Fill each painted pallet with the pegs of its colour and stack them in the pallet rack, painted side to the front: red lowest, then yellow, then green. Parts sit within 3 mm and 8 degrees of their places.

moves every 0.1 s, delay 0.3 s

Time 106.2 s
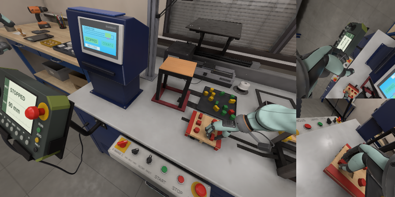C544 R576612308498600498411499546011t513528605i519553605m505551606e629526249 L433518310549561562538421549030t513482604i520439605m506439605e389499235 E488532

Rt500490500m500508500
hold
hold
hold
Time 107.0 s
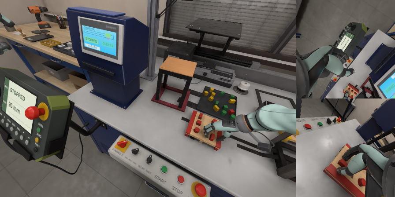C544 R576612308498600498411499546032t512517605i519562605m505561606e629526249 L433518310549561562538421549030t513482604i520439605m506439605e389499235 E488532

R508475506500522500500
R513481511500529500500
R520491517500533500500
R523497520501534500500
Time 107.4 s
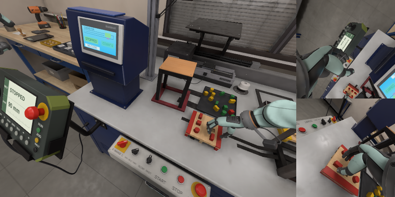C544 R577604309498600498418499557032t512517605i520561605m505561606e628523245 L433518310549562562538421549030t513482604i520439605m506439605e389499235 E488532

R523499520501533500500e494491507
R523499520500533500500e499500507
R525498521501533500500
R525497521501534499500
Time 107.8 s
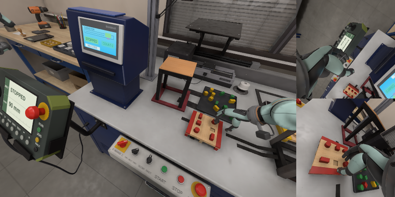C544 R586601317497600499455500589032t512517605i520561605m505561606e625516243 L433518310549561562538421549030t513482604i520439605m506439605e389499235 E488532

R524497521501534499500
R524498521501534499500
R523499520500534499500
R523499520499534498500
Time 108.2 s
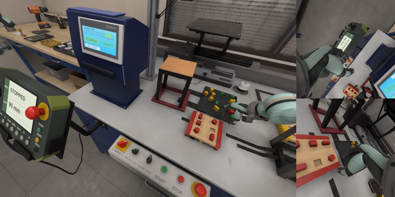C544 R596601326496600500504500600032t512517605i520561605m505561606e626517246 L433518310549561562538421549030t513482604i520439605m506439605e389499235 E488532

R523499520499534498500
R522499519500533499500
R522499519499533499500
R522499519499534498500
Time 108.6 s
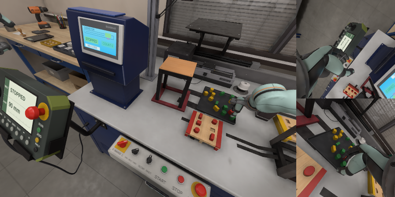C544 R607601335498600501553500585032t512517605i520561605m505561606e628526252 L433518310549561562538421549030t513482604i520439605m506439605e389499235 E488532

R521500519499534498500
R518505517499531498500
R513515512499525499500
R508522507499518499500
